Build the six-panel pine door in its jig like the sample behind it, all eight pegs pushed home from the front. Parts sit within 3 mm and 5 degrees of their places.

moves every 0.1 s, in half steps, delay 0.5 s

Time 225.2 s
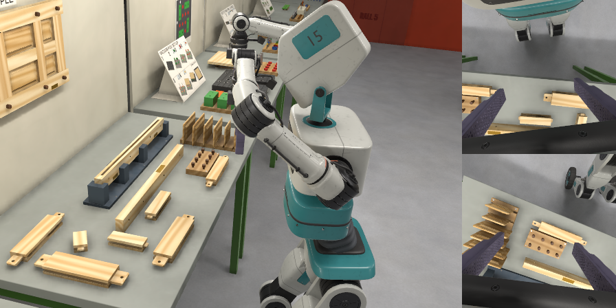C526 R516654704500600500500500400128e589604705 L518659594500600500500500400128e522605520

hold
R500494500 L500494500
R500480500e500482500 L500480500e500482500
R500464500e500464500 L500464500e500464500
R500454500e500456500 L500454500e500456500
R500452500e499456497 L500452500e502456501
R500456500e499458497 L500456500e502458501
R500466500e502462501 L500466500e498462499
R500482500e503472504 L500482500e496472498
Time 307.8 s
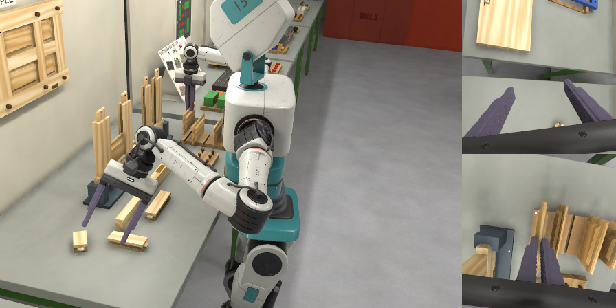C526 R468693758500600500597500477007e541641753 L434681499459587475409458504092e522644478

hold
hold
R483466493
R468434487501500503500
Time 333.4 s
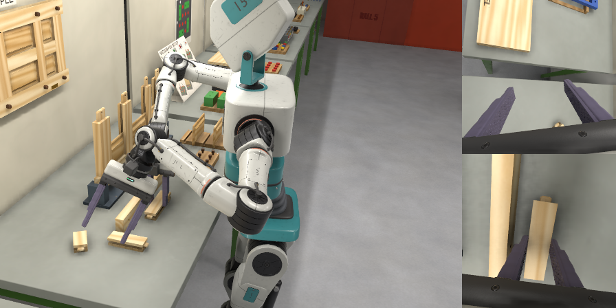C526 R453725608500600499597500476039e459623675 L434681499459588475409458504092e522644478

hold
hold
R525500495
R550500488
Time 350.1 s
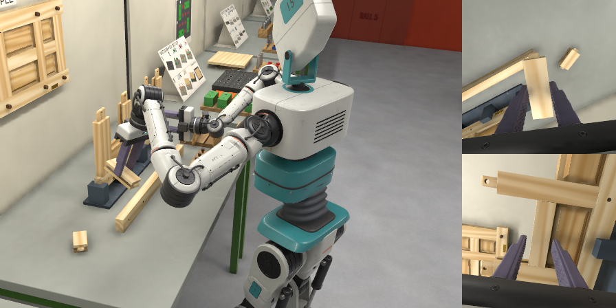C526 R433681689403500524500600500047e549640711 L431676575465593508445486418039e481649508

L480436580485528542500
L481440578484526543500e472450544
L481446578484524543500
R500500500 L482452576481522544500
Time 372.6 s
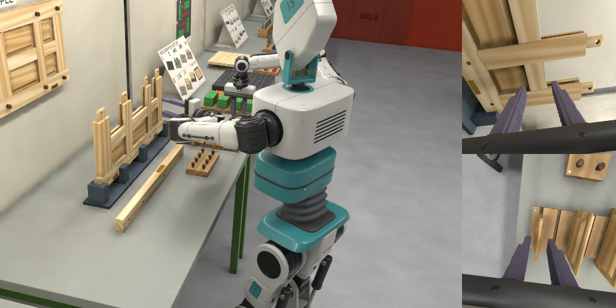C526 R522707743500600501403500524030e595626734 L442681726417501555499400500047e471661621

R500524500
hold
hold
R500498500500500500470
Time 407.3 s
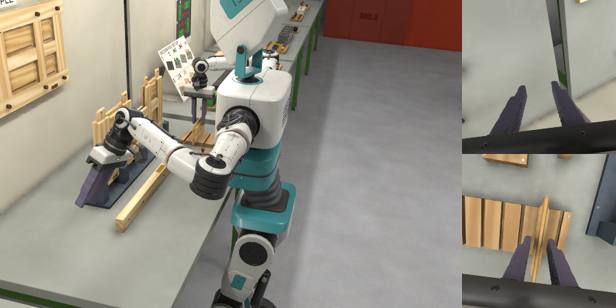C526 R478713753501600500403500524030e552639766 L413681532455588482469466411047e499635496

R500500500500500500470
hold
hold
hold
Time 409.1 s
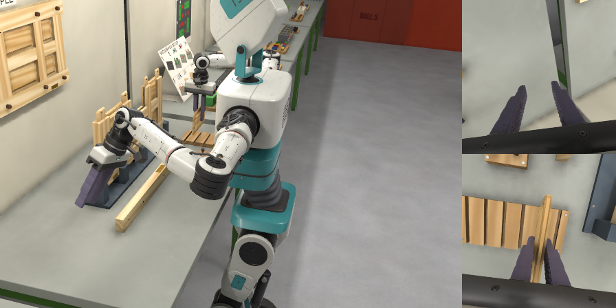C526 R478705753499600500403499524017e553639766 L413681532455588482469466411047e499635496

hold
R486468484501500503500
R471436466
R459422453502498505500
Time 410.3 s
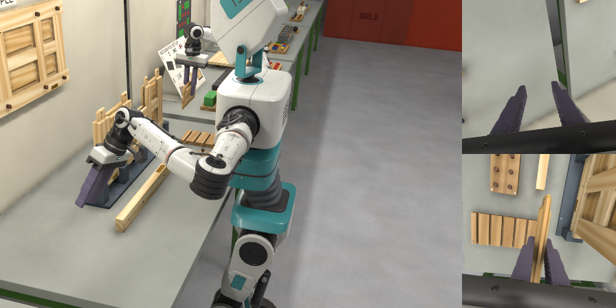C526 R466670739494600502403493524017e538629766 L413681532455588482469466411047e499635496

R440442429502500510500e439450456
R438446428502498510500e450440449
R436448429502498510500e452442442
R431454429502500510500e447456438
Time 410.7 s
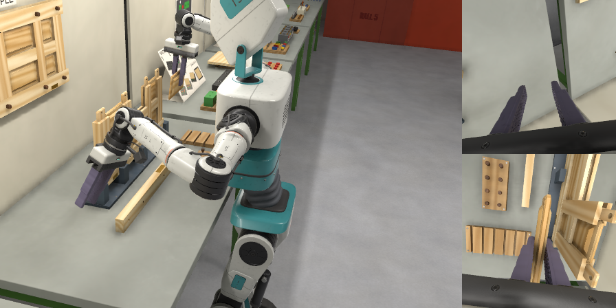C526 R455656724489599503404488524017e523618761 L413681532455588482469466411047e499635496

R429462430502500510500e445468437
R430478440502500510500e452478442
R438492451502500510500
R462500473
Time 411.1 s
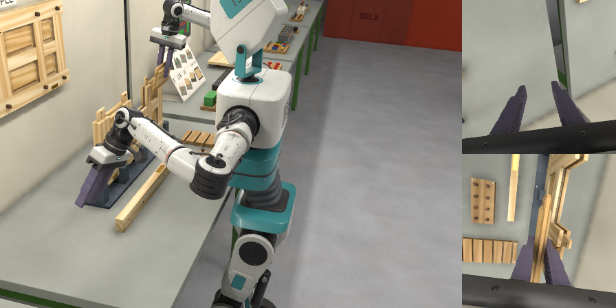C526 R441643709483598505404482523017e509606751 L413681532455588482469466411047e499635496

hold
hold
hold
hold
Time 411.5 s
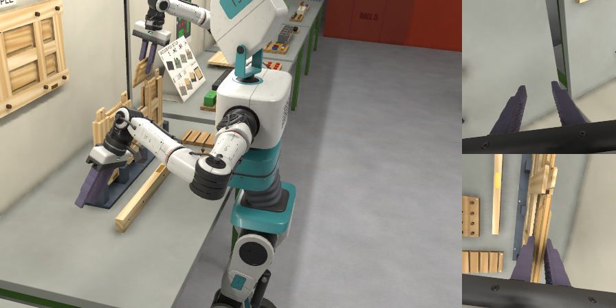C526 R424636693476597506406475523017e494598734 L413681532456588482469466411047e499635496

hold
R497510501498500492500
R495520502497500485500
R493524501495500479500
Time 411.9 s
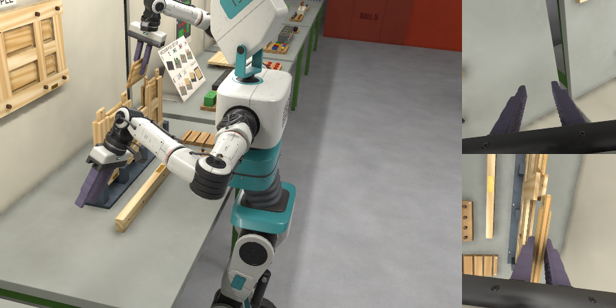C526 R423637692475597506406474523017e494598733 L413681532455588482469466411047e499635496

R492522502493500478500
R492522502494500477500
R492522502495500479500
R496518500498500487500
R499514502
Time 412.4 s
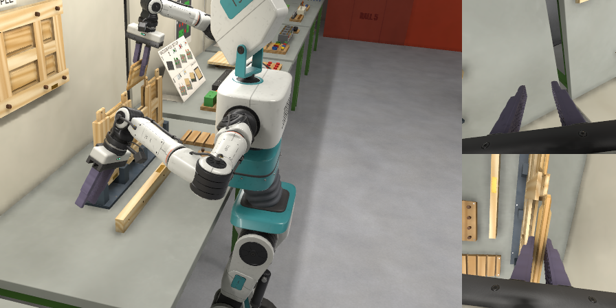C526 R422640692483598504404482523017e490600730 L413681532455588482469466411047e499635496

R500512500
R500512500
R500516500
R500520500
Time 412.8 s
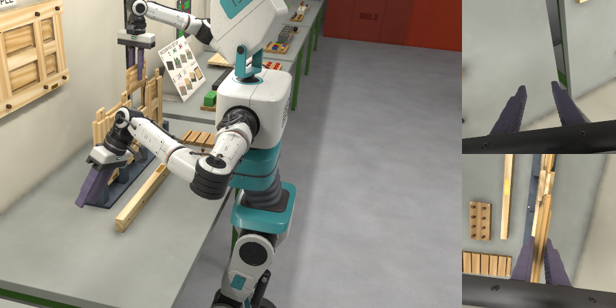C526 R420644692498600500403498524017e484602725 L413681532455588482469466411047e499635496

R502514501
hold
hold
hold
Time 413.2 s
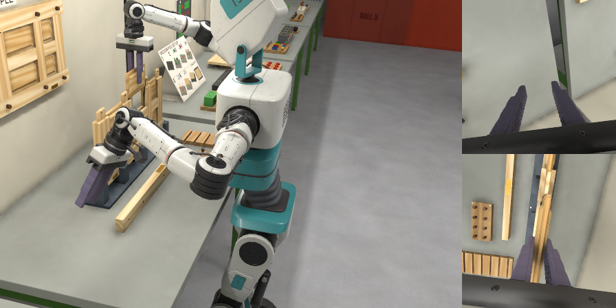C526 R420647693500600500403500524017e484604725 L413681532455588482469466411047e499635496

R498532499e501508507
R500566500e502522522
R500576500e498528521
R500566500
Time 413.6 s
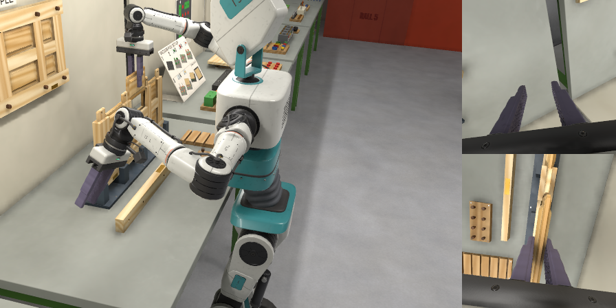C526 R420650693500600500403500524017e484605727 L413681532455588482469466411047e499635496

R500550500
R500534500
R500518500
hold
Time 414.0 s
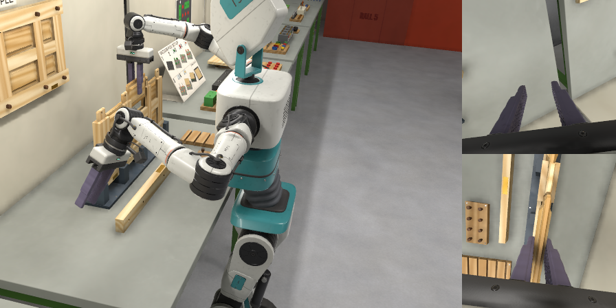C526 R420659693500600500403500524017e484608729 L413681532455588482469466411047e499635496

hold
R500502500500500500520
hold
hold
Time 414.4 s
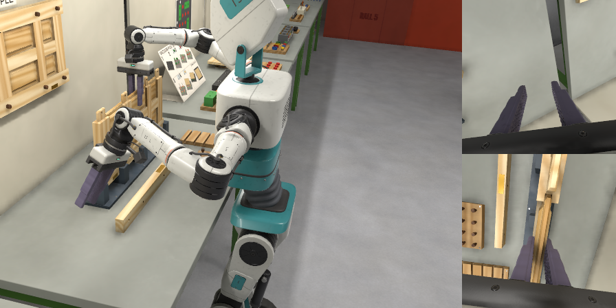C526 R420669693500600500403500524017e483613732 L413681532456588482469466411047e499635496

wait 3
R500480500
R500444500
R501414498500498500500
R505400496500496500500
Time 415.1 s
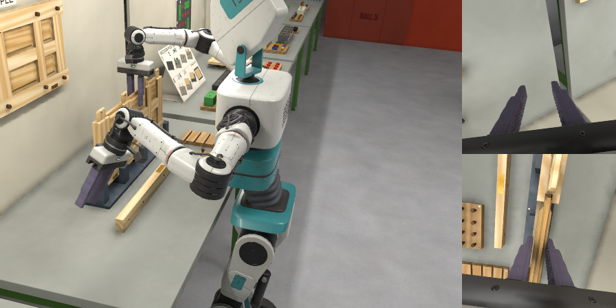C526 R420670693500600500403500524034e483613732 L413681532455588482469466411047e499635496

R516420488500484500500e507462479
R533462477501462498500e513478498
R542496468501448498500e510494510
R539512466500446500500
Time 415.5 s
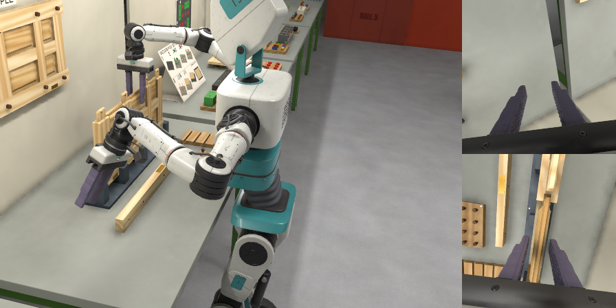C526 R420664693500600500403500524037e484611731 L413681532456588482469466411047e499635496

R534518466500446500500
R532524465499444497500
R528528465499444497500
R525530466500446500500
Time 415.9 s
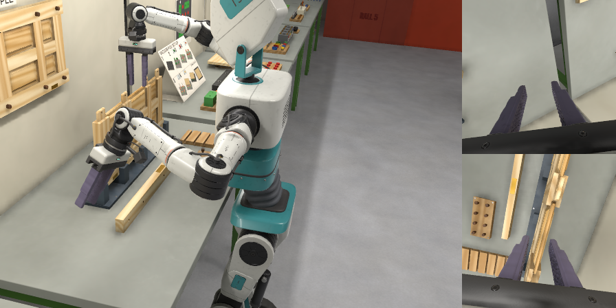C526 R425648689500600500400500504037e486604728 L413681532455588482469466411047e499635496

R525532466500446500500
R524532468498446499500
R522534467498446499500e492514498
R521538466500446500500
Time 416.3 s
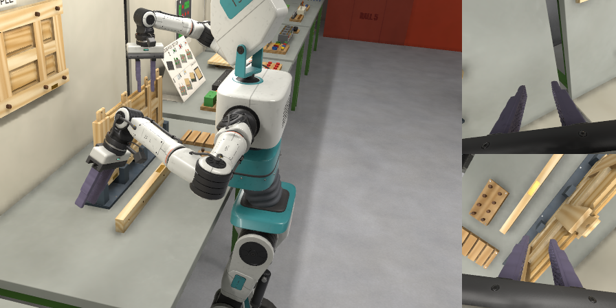C526 R433653681500600500407500462037e485607731 L413681532456588482469466411047e499635496

R519540465501446498500
R516540466499446497500
R517540468498446499514
R516542470500446500500
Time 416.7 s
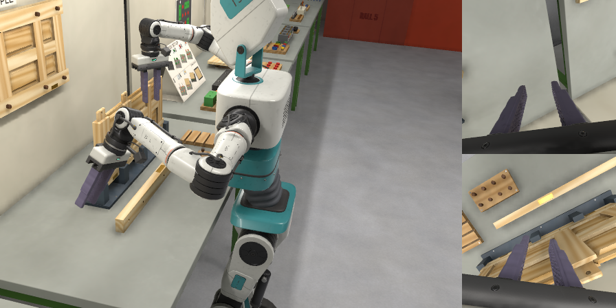C526 R438659675500600500427500431037e484610731 L413681532456588482469466411047e499635496

R514544469500446500500
R513544466500446500500e484520487
R511544467500446500500e485518485
R510546469500444500500
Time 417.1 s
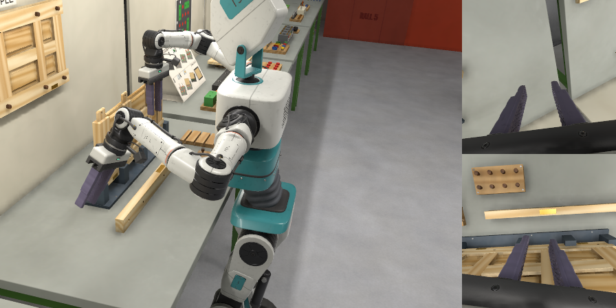C526 R442667667500600500462501408037e481614729 L413681532456588482469466411047e499635496

R510550469498444499500
R509550471498446499500
R506550472500446500500
R503552472500446500500
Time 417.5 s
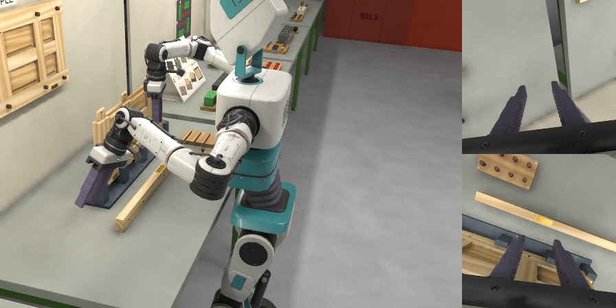C526 R446678659500600500508500400051e477621726 L413681532455588482469466411047e499635496

R502554471500446500500
R499554472499446502500e488526480
R495558475499446502500e490524481
R492560477500446500500
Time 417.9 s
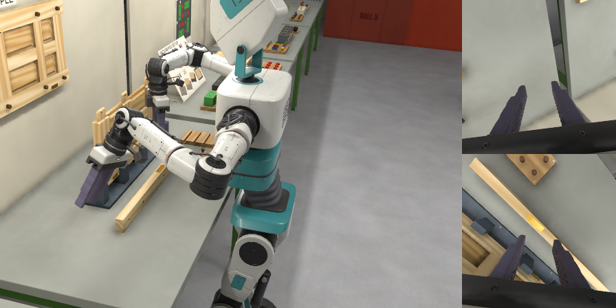C526 R447688653501600500544500410051e474626723 L413681532456588482469466411047e499635496

R488560480500448500500
R483558484500454500500
R485542490499468502500
R493520496497486501500
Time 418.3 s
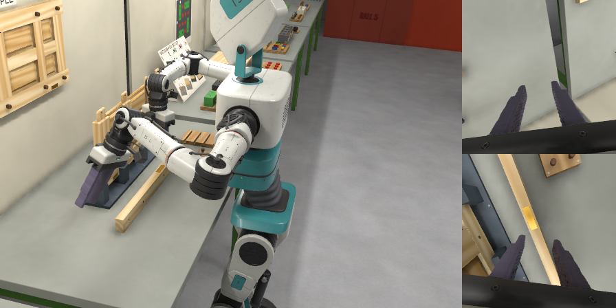C526 R448701646500600500580500440051e470634717 L413681532456588482469466411047e499635496

hold
R500498500500500500500
hold
hold
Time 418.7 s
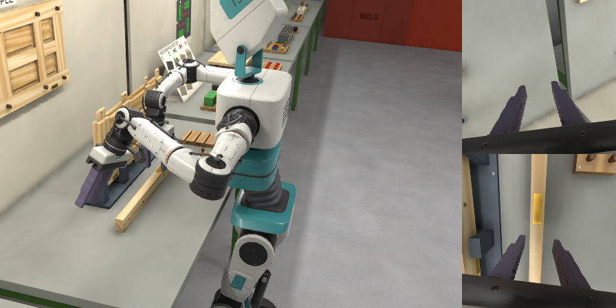C526 R445713643501600501595500470051e468640713 L413681532456588482469466411047e499635496

R498520499
R498542499
R500552500
R500548500
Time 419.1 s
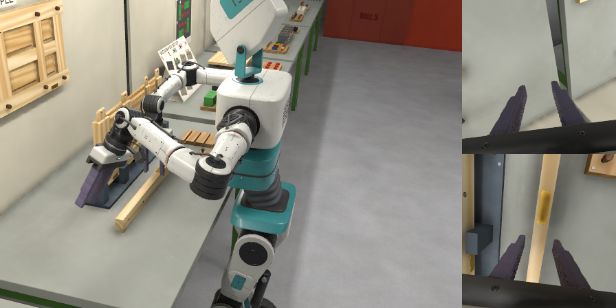C526 R444715642501600500597499477051e468641713 L413681532455588482469466411047e499635496

R501528498499500502500
R500508500
hold
R500500500500500500460
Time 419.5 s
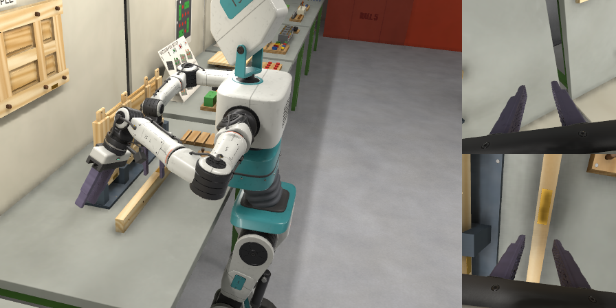C526 R444721642501600500597499477051e468645712 L413681532456588482469466411047e499635496

R500500500500500500460
R500500500500500500460
hold
R500500500500500500472
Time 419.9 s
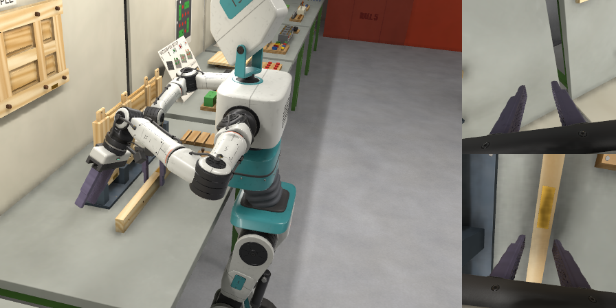C526 R444726642500600500597500477051e468648712 L413681532455588482469466411047e499635496

hold
R500496500
R500482500
R500462500
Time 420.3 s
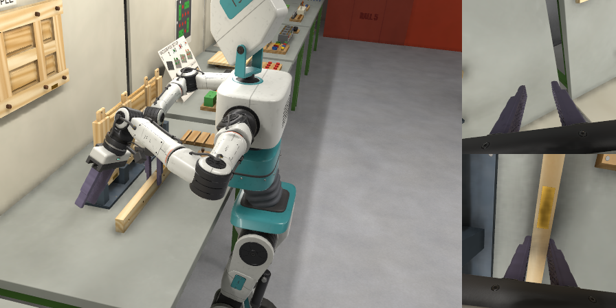C526 R444726642500600500597500477028e468648712 L413681532455588482469466411047e499635496

R500452500e499470502
R500452500e499468502 Le500500500
R500470500
R500490500
hold
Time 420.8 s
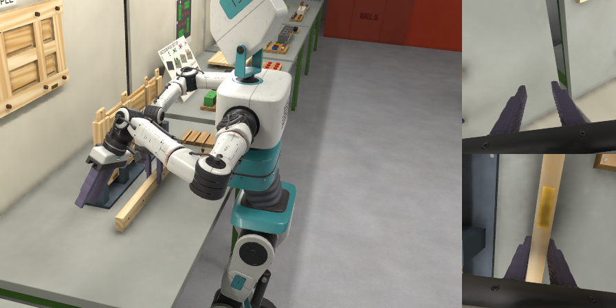C526 R444723642500600500597500477028e468646713 L413681532456588482469466411047e499635496

hold
R491460495
R481420490497500501500
R475398491495502502500
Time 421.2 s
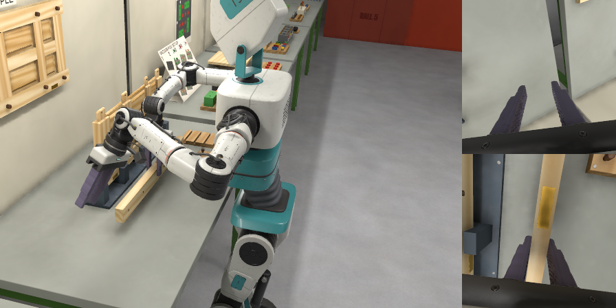C526 R444716642500600500597500477028e468642713 L413681532455588482469466411047e499635496

R477394497491502500500
R478392504488502501500e509454514
R481392510486502501500e515452524
R484392517486502501500
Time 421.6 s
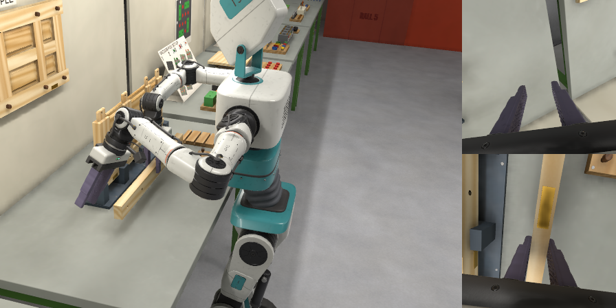C526 R442708641500600499597500477028e468638712 L413681532456588482469466411047e499635496

R485392524486504501500
R487394532486504501500
R488398539486504501500
R487400545486504501500e526466532
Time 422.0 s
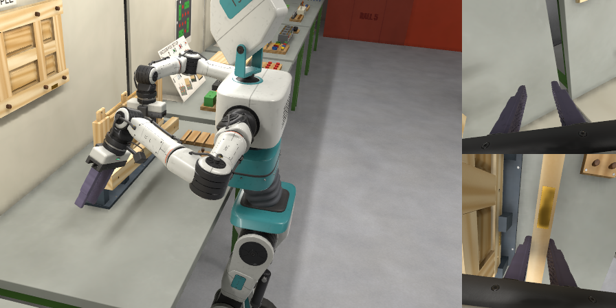C526 R438688641500600492597498475028e469631713 L413681532456588482469466411047e499635496

R489408546488506501500e523464524
R492432536494524494500
R496458525497542489500
R497476514498550487500
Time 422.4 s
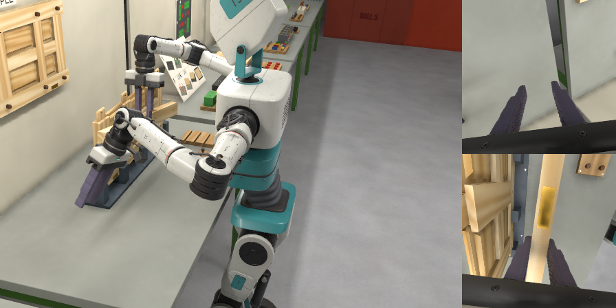C526 R434661648498598480596496473028e474621721 L413681532455588482469466411047e499635496

R496484512499552486500
R497486510499552486500
R498484508498552487500e510480503
R500484509498550487500
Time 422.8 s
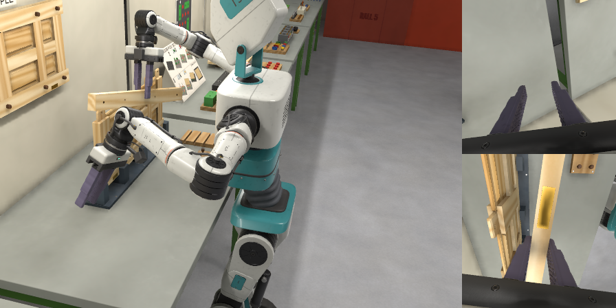C526 R433647656498597474592491461028e477616725 L413681532455588482469466411047e499635496

R499484511497550485500
R498488508497552485500
R499490506499552486500
R499490506500552487500
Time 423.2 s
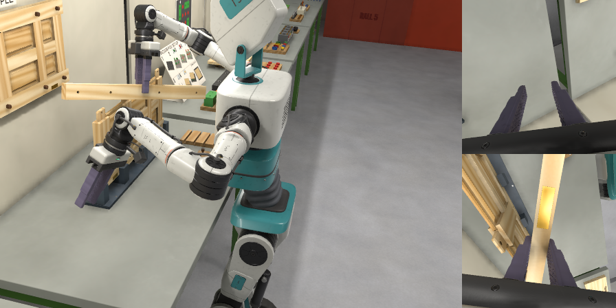C526 R432644658498597474567482428028e479613725 L413681532456588482469466411047e499635496

R499490506499552486500e509484500
R499490506498552487500e512484504
R499490506498552487500e508486502
R499490506499552486500e507486499
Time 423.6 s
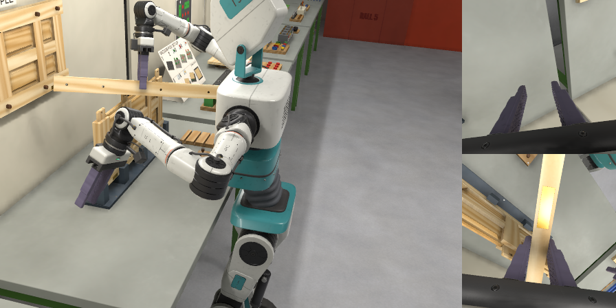C526 R431641660498596473530475408028e481609726 L413681532456588482469466411047e499635496

R499490506499552486500
R499490506499550486500
R499490506499552486500
R499490506499552486500
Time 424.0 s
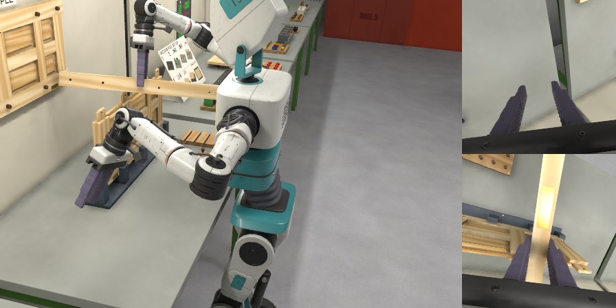C526 R431639662497596474487473404028e482606726 L413681532456588482469466411047e499635496

R499490506499552486500
R499490506499552486500e509482496
R498490508500552487500
R498488508499552488500
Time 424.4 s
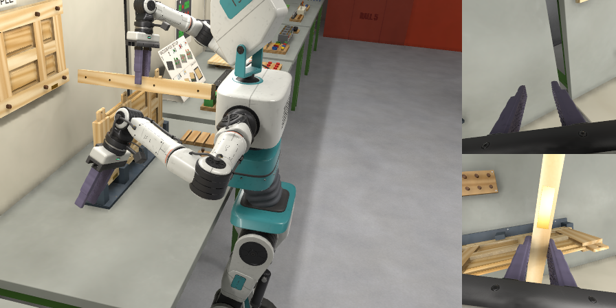C526 R431637663498596474447477418028e484604726 L413681532455588482469466411047e499635496

R498488508499552488500
R500490509500552487500
R500490509499552486500
R498488508499552486500
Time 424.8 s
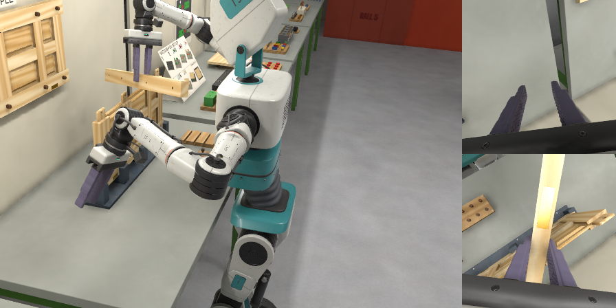C526 R430636664498597474416484448028e485601725 L413681532456588482469466411047e499635496

R497486514501552485500e507482490
R495474536508546484500e504474475
R486462556516536488500e497474460
R469484570527520492500e482486445
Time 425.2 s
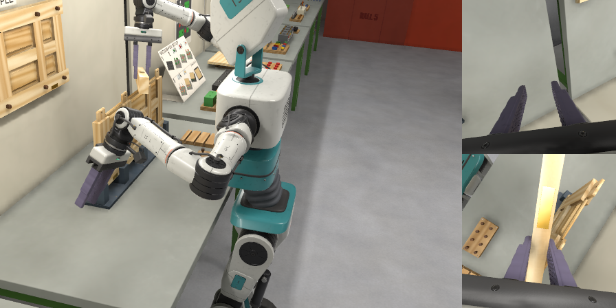C526 R430634666497597475401495491028e487598725 L413681532456588482469466411047e499635496

R455520567535508494500e471500439
R461554543530504495500e471514464
R474566515517500498500e481520492
R486544504
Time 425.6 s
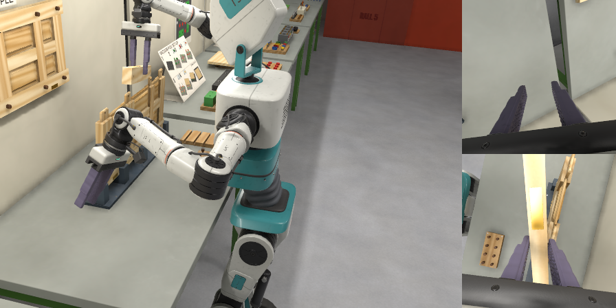C526 R427629671497598478402501518033e488595723 L413681532456588482469466411047e499635496

hold
R501498498
hold
hold
